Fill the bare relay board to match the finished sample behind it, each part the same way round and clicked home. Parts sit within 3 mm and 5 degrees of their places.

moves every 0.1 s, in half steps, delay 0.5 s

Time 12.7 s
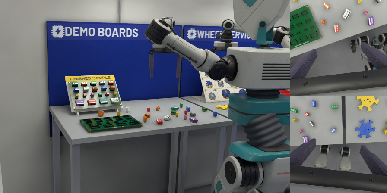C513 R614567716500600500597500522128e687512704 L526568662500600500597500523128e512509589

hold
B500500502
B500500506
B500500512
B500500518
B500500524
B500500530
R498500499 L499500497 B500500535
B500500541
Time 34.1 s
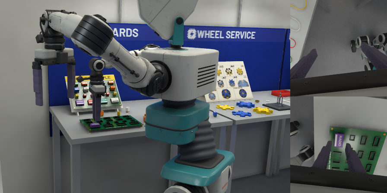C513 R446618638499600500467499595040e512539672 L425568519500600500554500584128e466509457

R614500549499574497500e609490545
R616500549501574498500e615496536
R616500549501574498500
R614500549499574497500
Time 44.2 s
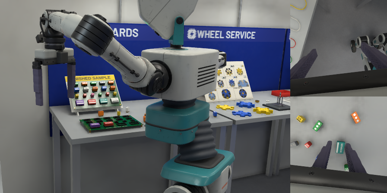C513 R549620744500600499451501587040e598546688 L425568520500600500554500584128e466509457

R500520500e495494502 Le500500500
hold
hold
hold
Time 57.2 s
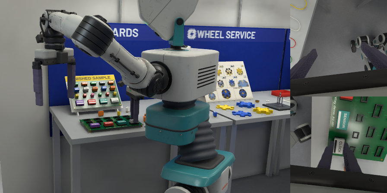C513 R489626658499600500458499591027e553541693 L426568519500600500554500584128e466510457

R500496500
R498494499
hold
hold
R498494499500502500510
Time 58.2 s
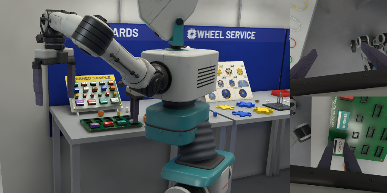C513 R489626658500600501458499591027e553541693 L425568520500600500554500584128e466510457

R498462506500496500500
R491468518500490500500e503482499
R478482539500480500500
R468494560500466500500
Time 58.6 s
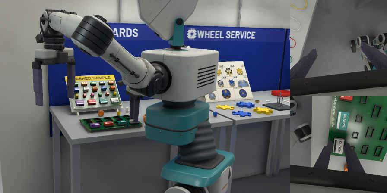C513 R489624658500600500458500591036e553540693 L425568520500600500554500584128e466510457

R458500580500454500500
R450500596500444500500
R445502603502438501500
R444502605502436501500e461502491
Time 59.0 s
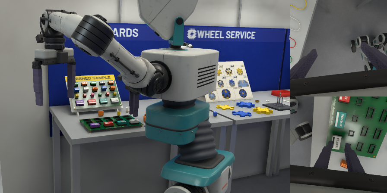C513 R486618663500600500451500587036e554537693 L425568519500600500554500584128e466509457

R450504594502442501500
R457506578502452501500
R469514557502466501500
R482520536504480501500
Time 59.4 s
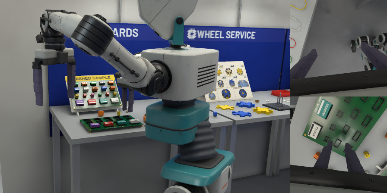C513 R476618683500600499421501561036e550539693 L425568520500600500554500584128e466509457

R490530520503490503500
R495540509501496503500
R497540501
R498532499
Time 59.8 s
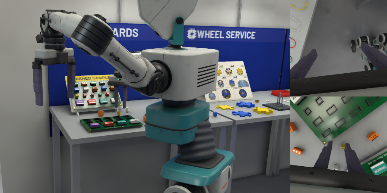C513 R467619700501600499404501529036e540541690 L425568520500600500554500584128e466509457

R500520500
hold
hold
hold
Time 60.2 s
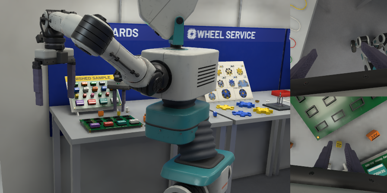C513 R466627702500600499403500524036e538545690 L425568520500600500554500584128e466509457

R500500500500500500464
hold
hold
hold
hold
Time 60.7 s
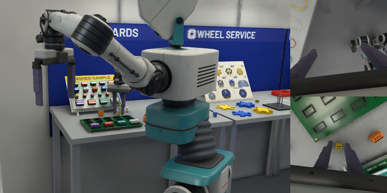C513 R466629702500600500403500524036e538547690 L425568520500600500554500584128e466509457

hold
R500488500
R500468500
R496454494500498500500e498474499
R490450481500494500500e493470497
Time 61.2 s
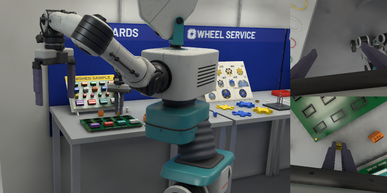C513 R466630702500600500403500524015e538547690 L425568520500600500554500584128e466509457

R479456460501488498500
R467464440501480498500
R455476418500472500500
R446486402500466500500
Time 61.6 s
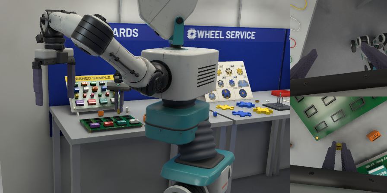C513 R465622701500600500403500523015e539544690 L425568520500600500554500584128e466509457

R441494391498464499500e438492465
R439498386497462501500e432492459
R438498390499462502500
R441500393499462502500
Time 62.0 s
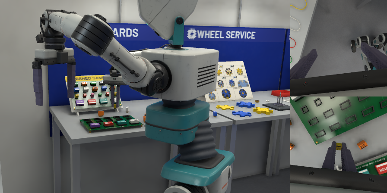C513 R459616689500600500400500509015e533540687 L425568520500600500554500584128e466509457

R447506404500466500500
R458516421500474500500
R470528443499482502500e464514465
R481542467499488502500e479516477
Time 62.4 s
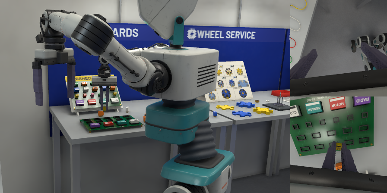C513 R445615665500600500402500481015e519539678 L425568520500600500554500584128e466509457

R489540483
R496522494
hold
hold
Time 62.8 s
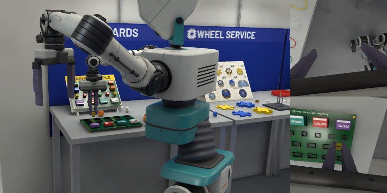C513 R435619647500600500409500460015e507542668 L425568519500600500554500584128e466509457

hold
R500506500
R500512500
R504512501
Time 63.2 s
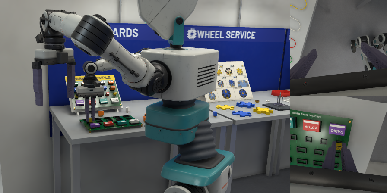C513 R434623646500600500409500459015e506544666 L425568520500600500554500584128e466509457

R506506502
R502504501
R498508499
R500516500
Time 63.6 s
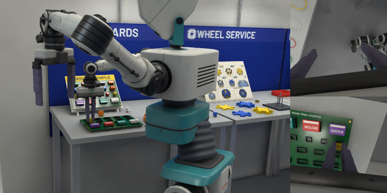C513 R434625646500600500409500459015e505545666 L425568520500600500554500584128e466509457

R504522500
R506528500
R506530500
R504520500
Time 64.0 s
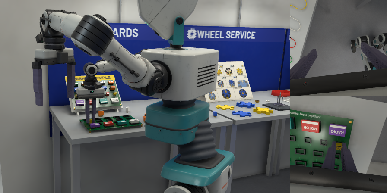C513 R434626645500600500409500459015e505546666 L425568519500600500554500584128e466509457

R502510501
R500502500
R500494500
hold
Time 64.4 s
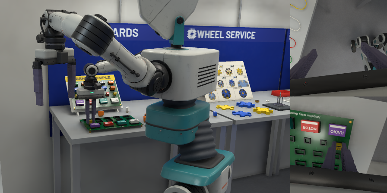C513 R434626645499600500409499459015e506546666 L426568519500600500554500584128e466509457

hold
hold
R500492500500500500513
hold
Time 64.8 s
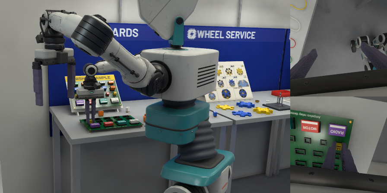C513 R434626646500600500409500459015e506546666 L425568520500600500554500584128e466510457

hold
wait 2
R500504500
R500492500
R500470500
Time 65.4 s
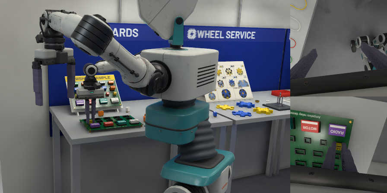C513 R434625646500600500409500459028e506546666 L425568520500600500554500584128e466509457

R504460506
R514472514e514476514
R527484530
R542494546500502500500
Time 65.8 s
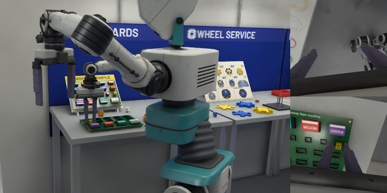C513 R434624645500600500409500459028e506545666 L425568520500600500554500584128e466509457

R557498563
R566502577500504500500
R574500585e576494558
R577500588499504497500e583492552
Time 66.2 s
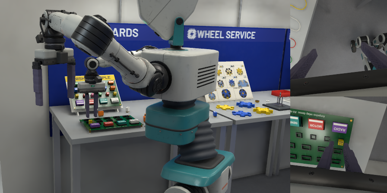C513 R437618649500600500409500459028e509541670 L425568519500600500554500584128e466510457

R579500589499504497500e580498544
R579502589501504498500e586500538
R578500591e586498531
R579500589501504498500e580500525
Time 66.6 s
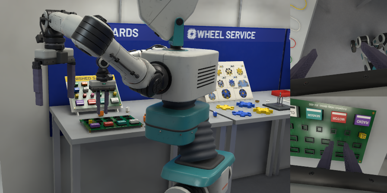C513 R454617667499600500408499461028e524540682 L425568520500600500554500584128e466510457

R579500589
R579500589499504497500
R578500591500504500500
R578500591500504500500
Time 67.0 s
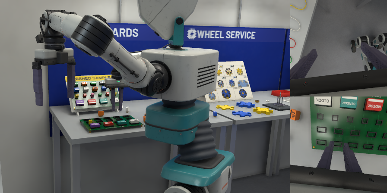C513 R469618684499600500407499463028e544540691 L425568520500600500554500584128e466510457

R578500586501504498500
R573500582501504498500e548500499
R563504574e537496497
R551506561500504500500
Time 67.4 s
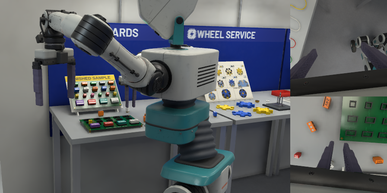C513 R489618707499600500406499466028e561541694 L425568520500600500554500584128e466509457

R538512545
R526520527
R512530513
R504540506
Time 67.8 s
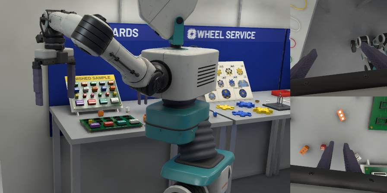C513 R503618722500600500405500468028e572542694 L425568520500600500554500584128e466509457

R499540502
R500532500
R500520500
hold
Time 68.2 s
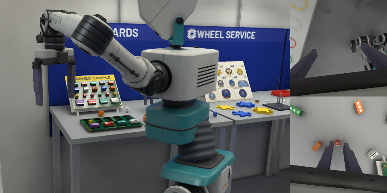C513 R509622729500600499405500470028e574544694 L425568520500600500554500584128e466509457

hold
hold
R500478500
R500458500500502500500
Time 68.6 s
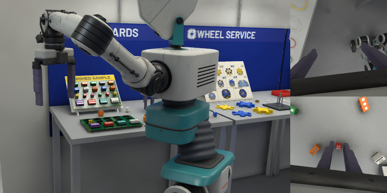C513 R509630729500600499405500470028e573546694 L425568520500600500554500584128e466509457

R498450499500508500500
R498454499500518500500
R500470500500534500500
R500486500501548498500e498490499
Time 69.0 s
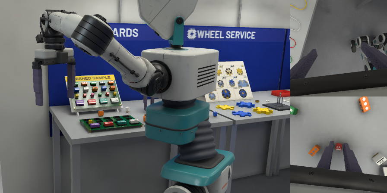C513 R509628729500600500405500470028e574545694 L425568520500600500554500584128e466509457

R500494500501560498500e498490499
R500498500500570500500
R500500500500576500500
R500500500500578500500
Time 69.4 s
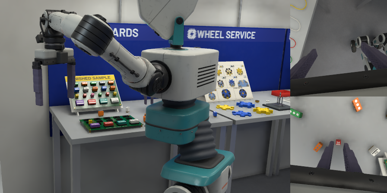C513 R509619729500600500401500484028e575543694 L425568520500600500554500584128e466509457

R500500500500578500500
R502500501500576500500
R502500501500576500500e500496500
R500500500500576500500
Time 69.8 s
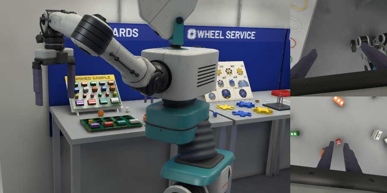C513 R509618729500600500409500542028e575542694 L425568520500600500554500584128e466509457

R498500499500576500500
R500500500500578500500
R500500500501578498500e498496499
R501500498501576498500
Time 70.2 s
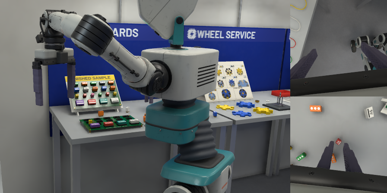C513 R509618729500600500441500581028e575542694 L425568520500600500554500584128e466509457

R500500500500576500500
R500500500500578500500
R500500500500578500500e501492498
R500500500500576500500
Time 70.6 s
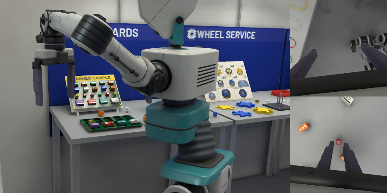C513 R509618729500600500496500600028e575542694 L425568520500600500554500584128e466509457

R498498499500576500500
R500502500500574500500
R500506500500562500500
R500510500500548500500
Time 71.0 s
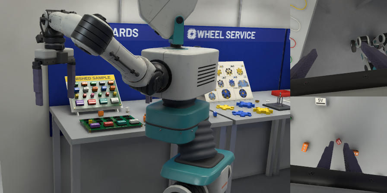C513 R509618729500600500552500585028e575541694 L425568520500600500554500584128e466509457

R500516500500532500500
R500524500500518500500
R500536500500508500500
R500542500
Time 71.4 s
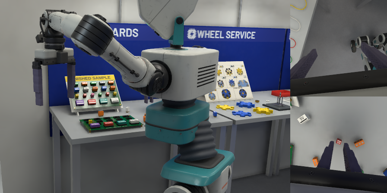C513 R509618729500600500590500543028e574542694 L425568520500600500554500584128e466509457

R500536500
R500524500
R500512500
hold
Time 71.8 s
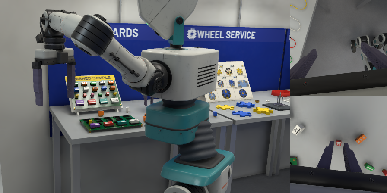C513 R509625729501600500595500531028e574543694 L425568520500600500554500584128e466509457

hold
hold
R500500500500500500472
hold
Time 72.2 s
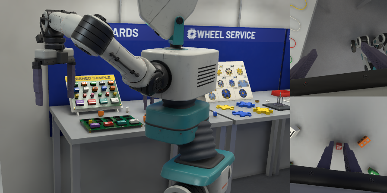C513 R509629729500600500595500531028e573545694 L425568520500600500554500584128e466509457

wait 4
R500490500e503490499
R500468500e505482498
R498454495500496500500
R494452489500488500500
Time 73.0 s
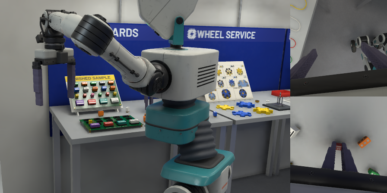C513 R509629729500600500595500531015e573545694 L425568520500600500554500584128e466509457

R484456481500476500500
R474464468500462500500
R464474456500448500500
R456484447498436499500
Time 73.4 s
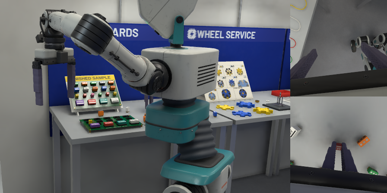C513 R508624729500600500595500533015e574543694 L425568520500600500554500584128e466509457

R452494441498428499500
R451500438498428499500e468494500
R449500437500428500500e464488499
R449498437499428502500
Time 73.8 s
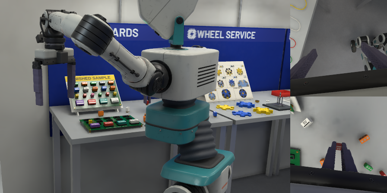C513 R504616723500600501585500553015e573541694 L425568520500600500554500584128e466509457

R449500437499428502500
R449500437500428500500
R451500438500428500500
R451500438499428502500e449494493
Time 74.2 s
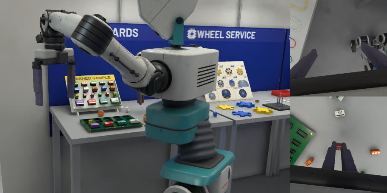C513 R492615709500600500540500592015e565539694 L425568520500600500554500584128e466509457

R449500437497428501500
R449500437500428500500
R451502438500428500500
R450500440499426502500
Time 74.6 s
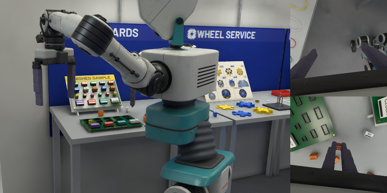C513 R482615697500600500492500600015e556539694 L425568520500600500554500584128e466510457

R449500439499426502500e441500479
R449500437499428502500e443494476
R449500437500428500500
R451498438500428500500
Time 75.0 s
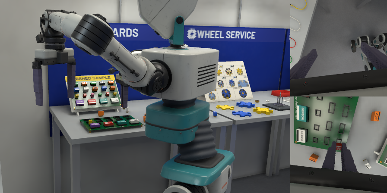C513 R470615681500600500435500576015e544539691 L425568520500600500554500584128e466509457

R453498439499428502500
R454500441499428502500
R458506449499434502500e452506469
R465516458499446502500e460504471
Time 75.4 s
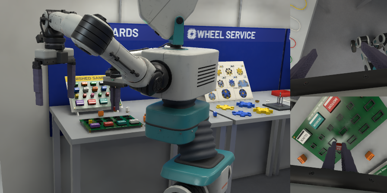C513 R459615668500600500405500530015e531538686 L425568520500600500554500584128e466510457

R477530470499462502500e471516480
R486544482499478502500e480522486
R491538490499490502500e487516490
R497518497500496500500e493510495
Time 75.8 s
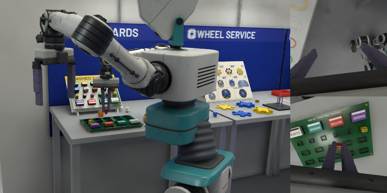C513 R450615656500600500401500483015e519540679 L425568520500600500554500584128e466509457

Re498502499
hold
hold
R500510500
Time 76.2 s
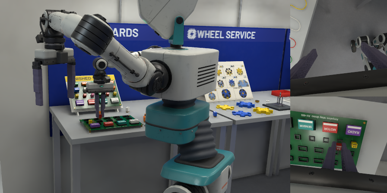C513 R445622650500600500409500459015e515543675 L425568520500600500554500584128e466510457

R502514501
R504512501
R504506501
R502506501
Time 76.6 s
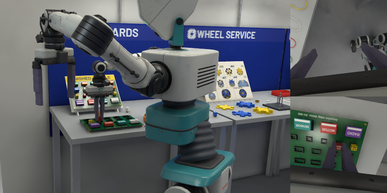C513 R445623650500600500409500458015e515544675 L425568520500600500554500584128e466510457

R498508499
R500514500
R504524500
R506528500
